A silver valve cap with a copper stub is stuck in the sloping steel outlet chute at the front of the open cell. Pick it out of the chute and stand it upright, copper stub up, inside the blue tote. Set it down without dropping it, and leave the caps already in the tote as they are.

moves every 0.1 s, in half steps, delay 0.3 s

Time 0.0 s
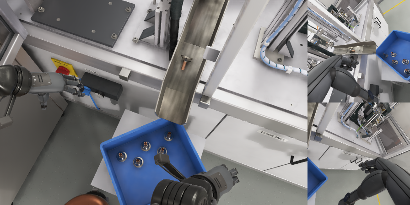C567 R535645264499600500591500541080t513490603i518589604m503590605r489590602e472563198 L445643311499600499409499458080t513510603i518411604m503411605r489410602e383550255

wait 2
Li501500500r500509501
Lm501500500r500536496
Li502500500m502500500r502554473
Lr502545457
Lr502522461
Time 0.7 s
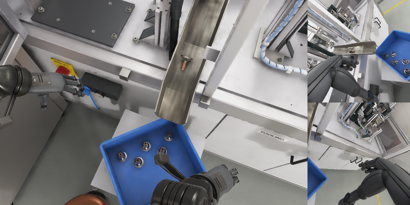C567 R535645264499600500591500541080t513490603i518589604m503590605r489590602e472563198 L445643311499600499409499458080t513510603i518411604m503411605r489412602e383550255

hold
Lr500501493
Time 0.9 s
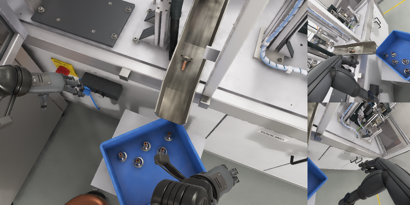C567 R535645264499600500591500541080t513490603i518589604m503590605r489590602e472563198 L445643311499600499409499458080t513510603i519411604m504411605r489445598e383550255

Lt500499500i500501500m500501500r500500495
L509502504502502501500
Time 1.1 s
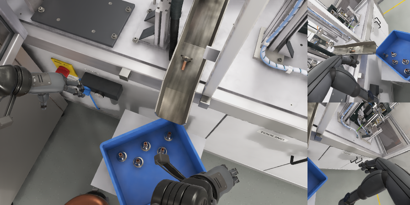C567 R535645264499600500591500541080t513490603i518589604m503590605r489590602e472563198 L445643311499600499409499458080t513510603i520411604m505411605r491466565e383550255

L524508511504506500500i500502501
L543516523509510499500t500497501i500503501m500504500
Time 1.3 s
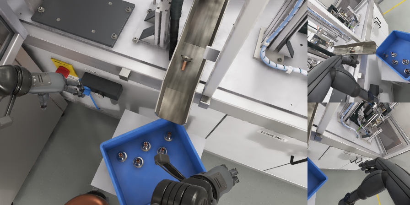C567 R535645264499600500591500541080t513490603i518589604m503590605r489590602e472563198 L445643311499600499409499458080t513511603i520411604m505411605r491467559e383550255

L563524532513514500500t500496501m500501500
L578530538515516501500t500494501i500505500m500505500
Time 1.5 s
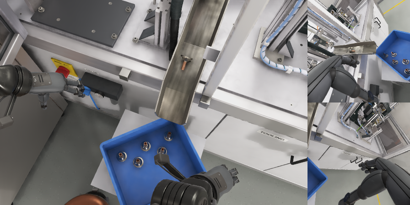C567 R535645264499600500591500541080t513490603i518589604m503590605r489590602e472563198 L445643311499600500409499459080t513510603i520412604m505411605r491467556e384550256

L585532541517518500500i500501500m500501500
L587530541517520500500t500492501i500502500m500504500r500500499
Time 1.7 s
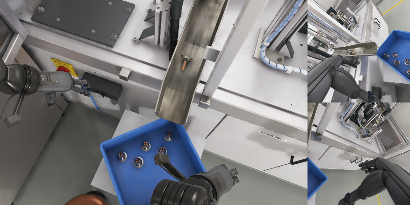C567 R535645264499600500591500541080t513490603i518589604m503590605r489590602e472563198 L450645314499600503407501462080t513509603i520413605m505412605r491467555e387551260

L586530543517520500500t500495500i500505500m500505500r501500500
L586530543518520498500t500496500i500505500r500500501
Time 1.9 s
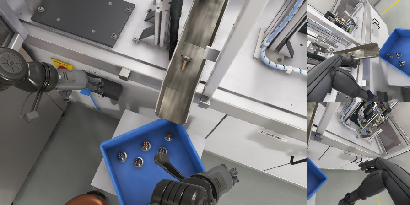C567 R535645264499600500591500541080t513490603i518589604m503590605r489590602e472563198 L458649318499600508405502468078t513506604i520416606m505414605r491467555e394552268

L586530543518520498500t500497500i500505500m500506500r500500501
L584530544517520500500t500496500i500504500m500505500
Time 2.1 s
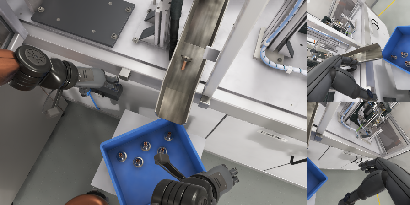C567 R535645264499600500591500541080t513490603i518589604m503590605r489590602e472563198 L468652323500599515403503476074t513503605i520416605m505415605r491467555e403554274

L586530545517520500500t500495500i500505500m500506500
L586530543518520498500t500497500m500505500
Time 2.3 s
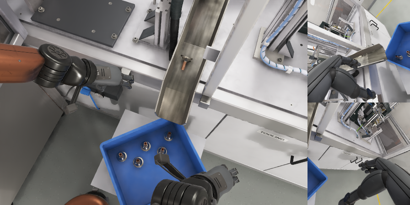C567 R535645264499600500591500541080t513490603i518589604m503590605r489590602e472563198 L478656328501598521401504484066t513499605i520421606m505419605r492467555e411558280

L586530543518520498500t500496500i500505500m500506500
L586530545518520498500t500499500i500501500m500501500
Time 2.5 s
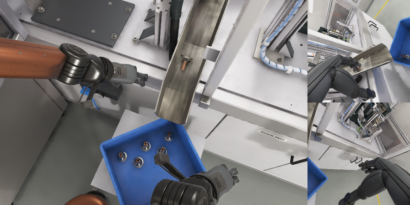C567 R535645264499600500591500541080t513490603i518589604m503590605r489590602e472563198 L487660333502596527400505492062t513497605i520423605m505422605r491467556e419563285

L586530545517518500500t500494500i500502500m500502500r500500499
L583532546519518501500t500496500i500505500m500506500r500499500
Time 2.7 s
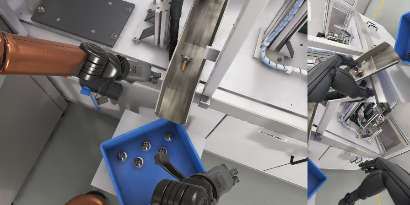C567 R535645264499600500591500541080t513490603i518589604m503590605r489590602e472563198 L497664337505594532400505500056t513495605i520426605m505426605r491467556e425569290

L584532544520520499500t500501500i500501500m500503500
L573538551518522498500t500496500i500503500m500503500r500500499
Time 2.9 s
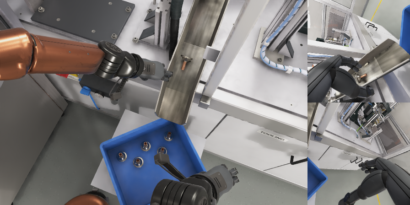C567 R535645264499600500591500541080t513490603i518589604m503590605r489590602e472563198 L507667343508592538400505508052t513493605i520428605m505428605r491467556e433575293

L559544554518522498500t500495500i500505500m500505500r500501500
L539542551517518500500t500491500i500505500
